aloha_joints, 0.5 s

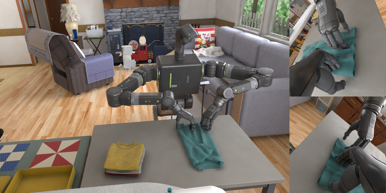R joints 90 42 -87 122 85 -54 -6, 378 -28 816, 0 -1 -100, 9 100 -1, 56, tips 15 8 124, 21 79 125, 4 79 125, -13 80 121, -28 82 109. L joints 98 56 -98 131 72 -49 20, 393 102 818, 0 0 -100, -50 87 0, 36, tips 15 -21 124, 21 -72 125, 4 -72 125, -12 -73 122, -28 -75 109. Torso joints 184. Base. Camera 1477 -327 1547, -90 6 -42, 8 100 -4
[1.717, 0.978, -1.709, 2.279, 1.259, -0.847, 0.345, 0.38, 0.015, -0.021, 0.124, 0.021, -0.072, 0.125, 0.004, -0.072, 0.125, -0.012, -0.073, 0.122, -0.028, -0.075, 0.109, 1.562, 0.729, -1.521, 2.128, 1.491, -0.949, -0.108, 0.59, 0.015, 0.008, 0.124, 0.021, 0.079, 0.125, 0.004, 0.079, 0.125, -0.013, 0.080, 0.121, -0.028, 0.082, 0.109, 0.184, 0.000, 0.000, 0.000]

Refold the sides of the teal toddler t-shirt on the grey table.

[1.717, 0.977, -1.710, 2.278, 1.258, -0.848, 0.345, 0.38, 0.015, -0.021, 0.124, 0.020, -0.071, 0.126, 0.005, -0.072, 0.126, -0.012, -0.073, 0.122, -0.028, -0.075, 0.109, 1.561, 0.717, -1.521, 2.123, 1.485, -0.948, -0.100, 0.26, 0.016, 0.031, 0.122, 0.020, 0.069, 0.124, 0.004, 0.072, 0.124, -0.013, 0.071, 0.121, -0.028, 0.073, 0.109, 0.183, 0.000, 0.000, 0.000]
